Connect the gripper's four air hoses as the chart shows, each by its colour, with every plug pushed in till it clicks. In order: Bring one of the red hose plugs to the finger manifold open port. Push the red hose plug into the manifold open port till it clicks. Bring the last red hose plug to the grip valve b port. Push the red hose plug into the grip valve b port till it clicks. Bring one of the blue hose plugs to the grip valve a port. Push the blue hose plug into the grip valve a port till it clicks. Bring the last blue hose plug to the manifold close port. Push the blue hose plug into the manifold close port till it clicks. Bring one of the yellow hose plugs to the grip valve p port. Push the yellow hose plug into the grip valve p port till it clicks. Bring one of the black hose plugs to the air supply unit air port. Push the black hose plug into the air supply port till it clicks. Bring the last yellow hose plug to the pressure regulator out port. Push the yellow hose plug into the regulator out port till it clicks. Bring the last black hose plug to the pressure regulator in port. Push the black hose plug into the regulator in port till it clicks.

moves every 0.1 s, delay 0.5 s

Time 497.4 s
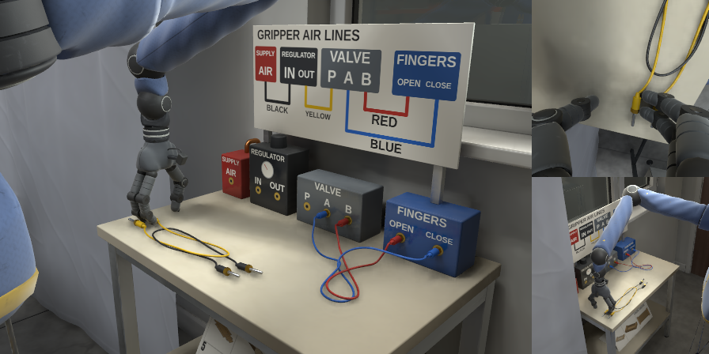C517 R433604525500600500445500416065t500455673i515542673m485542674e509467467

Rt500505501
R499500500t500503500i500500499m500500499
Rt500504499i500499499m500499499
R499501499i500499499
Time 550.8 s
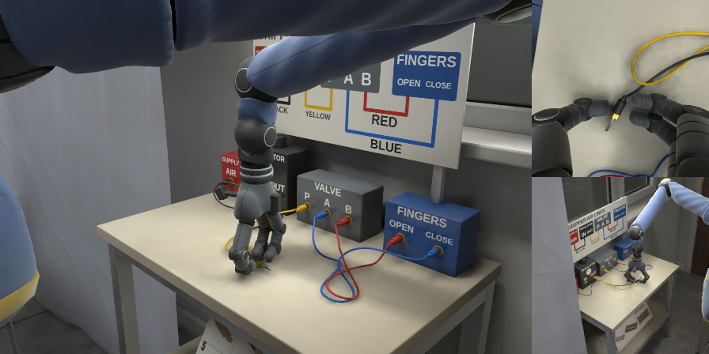C517 R493609464500600500544500590030t500473658i515524659m485525659e567479400

hold
Rt500504501
Rt500503500i500495500m500496500
Rt500503500i500495500m500496500
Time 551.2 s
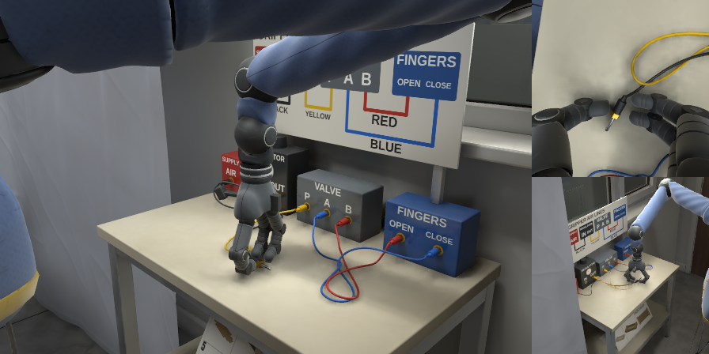C517 R493609464500600500544500590029t500473658i515525659m485525659e567479400

Ri500495500m500496500
Rt500503501i500496501m500496501
Rt500503501i500496501m500496501
Rt500503501i500496501m500496501
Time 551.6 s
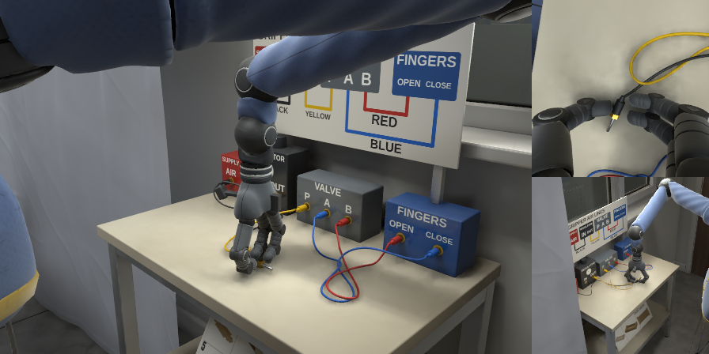C517 R493608464500600500544500590022t500477658i515521660m485521660e567479400

Rt500504500i500495500m500496500
Rt500499500i500498500m500500501
Rt500502499i500498499m500498499
Rt500506497i500495497m500495498
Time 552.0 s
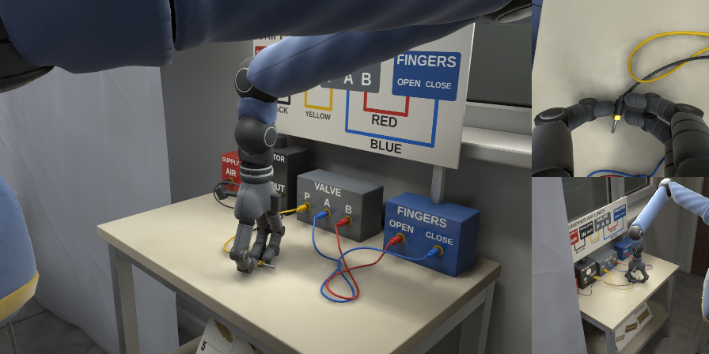C517 R493609464500600500544500590014t500480658i515516660m485516660e567479400

Rt500509496i500493497m500493497
Ri500493497
hold
hold
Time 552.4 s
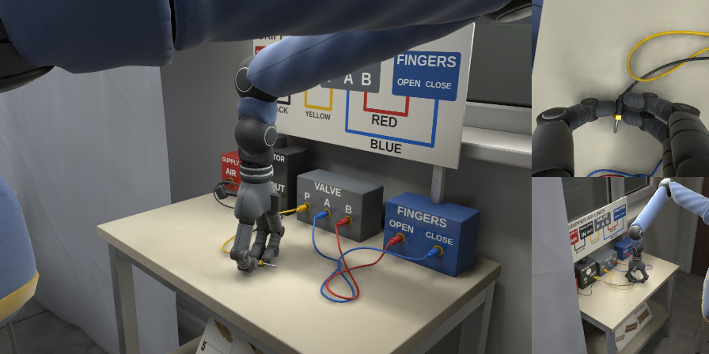C517 R493608464500600500544500590010t500481658i515513660m485514660e567479400

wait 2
R498495499
R498489499
R498482500
R498477502t500506498i500495498m500495498
R498477503
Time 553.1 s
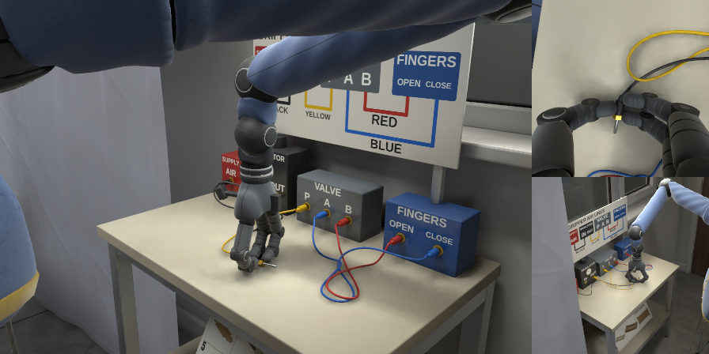C517 R493609464500600500544500590008t500483658i515513659m485513659e567479400

R497480505t500506497
R498488504m500494498e498492502
hold
hold
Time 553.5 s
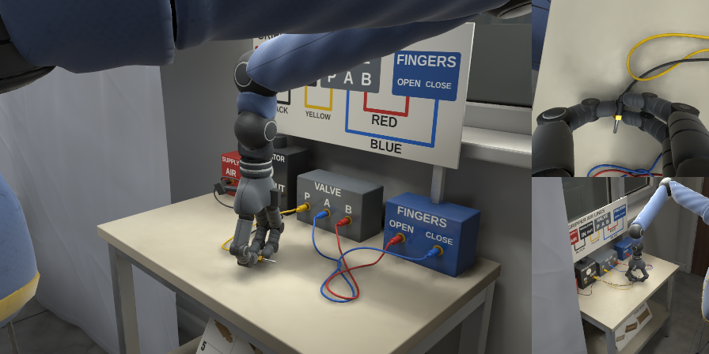C517 R493605464500600500544500590008t500483658i515513660m485513660e568477399

R499499499
hold
R496493506500499500500
R492486516500497500500
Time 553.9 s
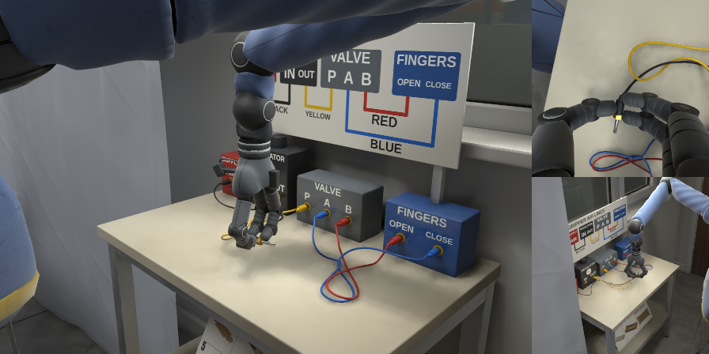C517 R492597466500600500544500590008t500483658i515513660m485513660e567473399

R487482528500490500500
R483482538500482500500
R481485544500474500500e481488536
R480489545501467500500t500508497i500493497m500493497e479490537
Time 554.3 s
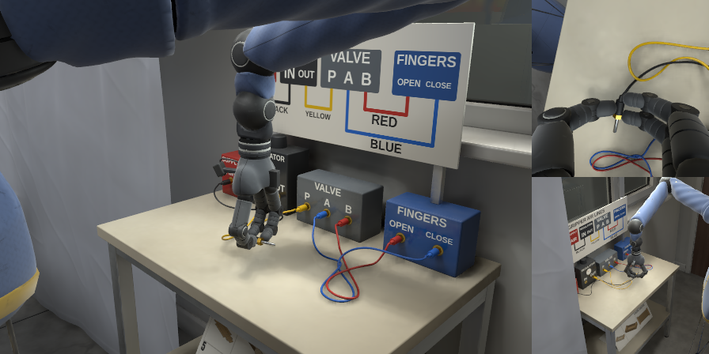C517 R492597466500600500544500590008t500483658i515513660m485513660e567472399

R480494545501463501500t500508496e478492536
R480497545501461501500t500509495i500492496m500492496e475493537
R480500545501460501500
R481502545500461500500i500492496
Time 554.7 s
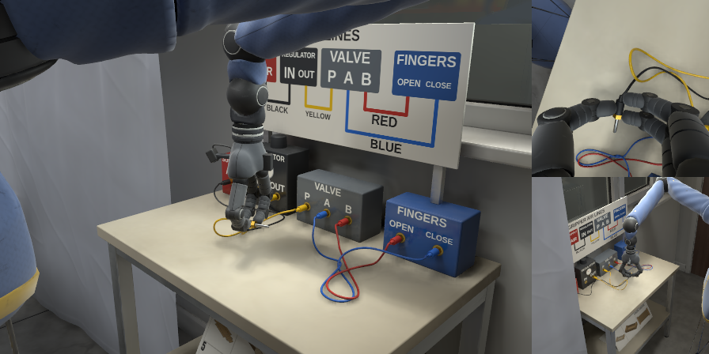C517 R488591477499600500530500595008t500483658i515513660m485513660e562468409

R483507545500465500500t500509495
R483511544501470500500e470502536
R488514539501477501500e474504530
R494515533501486500500
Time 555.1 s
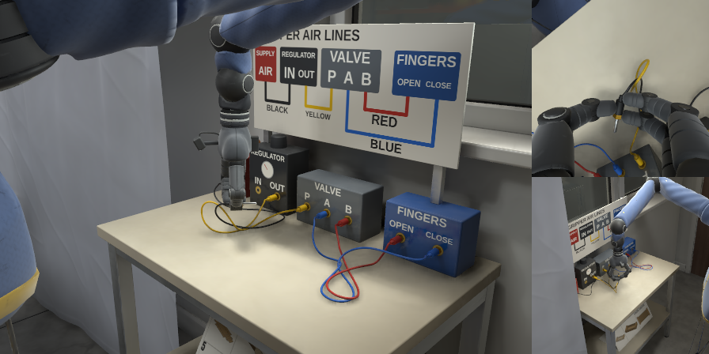C517 R479589497498600499477500597007t500483659i515512660m485513660e551464426

R500514524501493500500
R505510516
R506505509
Rt500507497i500494497m500494497
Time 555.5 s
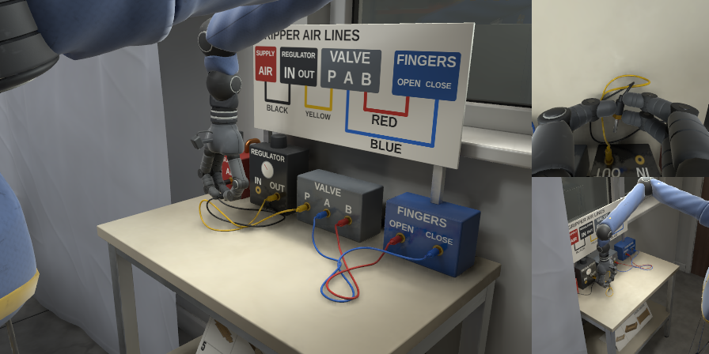C517 R472592516498600497432501573007t500483658i515512660m485513660e538463442

hold
hold
hold
hold
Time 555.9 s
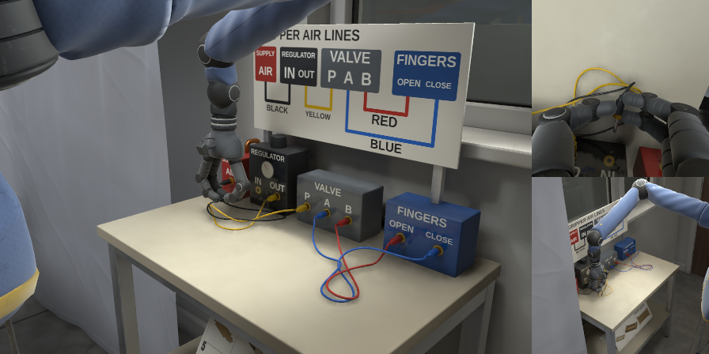C517 R471598528497600496422500562007t500483658i515512660m485513660e531466450

hold
hold
R514498514501500499500t500509495i500492496m500493496
R528498526502500498500m500492496
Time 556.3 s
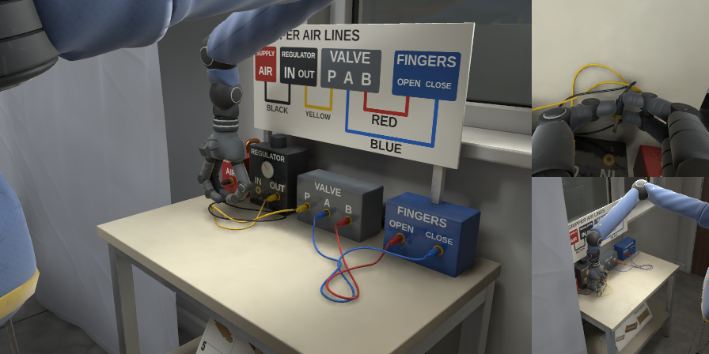C517 R472599529497600497422500563007t500483659i515512660m485513660e531467450

R525498524e495501505
R514498514t500510495i500491496m500491496
R507498507t500511494i500490495m500490495
R505499505t500509495i500492496m500492496
R506499506501500499500
R507498507
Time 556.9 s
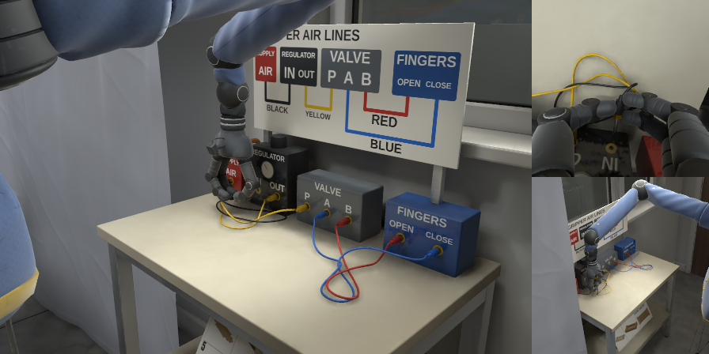C517 R478599534499600498422500563007t500483659i515512660m485513660e531467451

R507498507503500498500
R506498507504500497500
R505497505t500510494i500491495m500491495
Rt500512494i500490495m500490495
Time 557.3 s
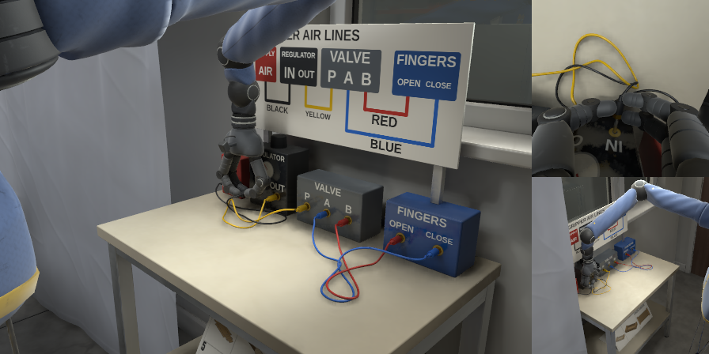C517 R483599539499600499422500563007t500483659i515512660m485513660e530467452

Rt500513493m500489494
Ri500489495
hold
Rt500509495i500493496m500494496
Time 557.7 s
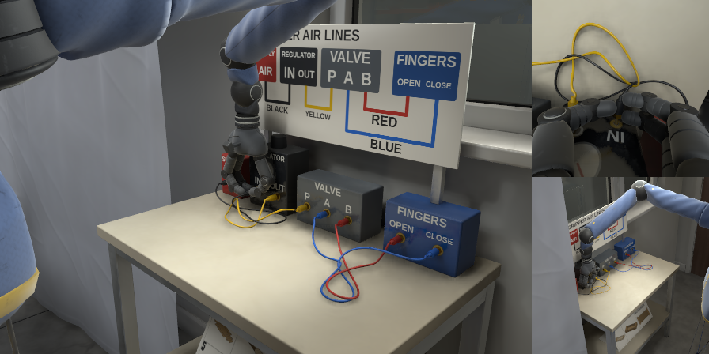C517 R486599542501600502422500563007t500483659i515512660m485513661e530467452

R499498500t500501498i500501498m500501498
R497499497500501500500t500496500i500507500m500506500
R494500494500503500500t500496500i500507500m500507500
R492500492500503500500t500496500i500507500m500506500
R492500493500503500500t500498500i500505500m500503500
R495500496
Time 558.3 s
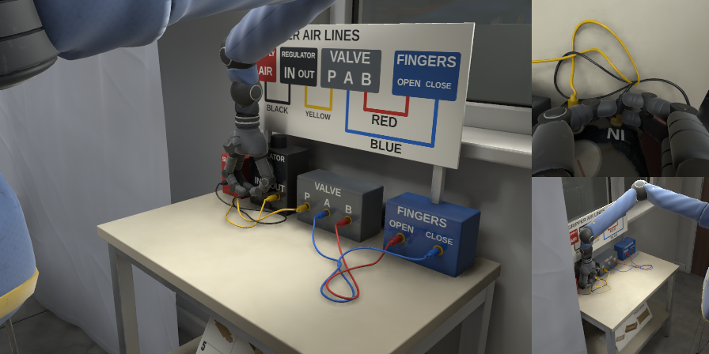C517 R486599542502600502422500563007t500483659i515512660m485513661e530467452

Ri500500501m500499500
Ri500499500
Ri500498500
Rt500502500i500498500m500498500
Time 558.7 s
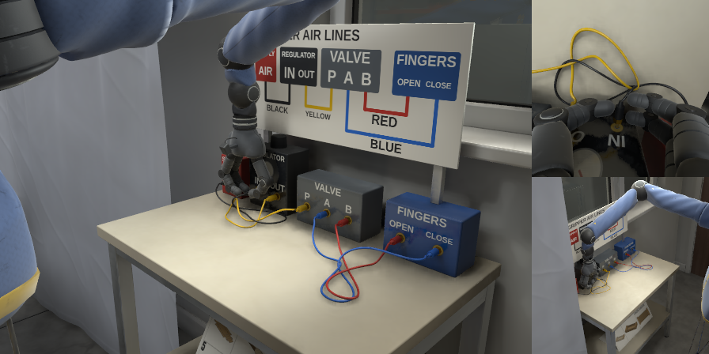C517 R484599540502600502424500565018t500479659i515520660m485520660e531468451

Rt500505500i500495500m500495500
Ri500495500m500495500
Rt500504500i500495500m500495500
Rt500498500i500494500m500495500
Rm500500499
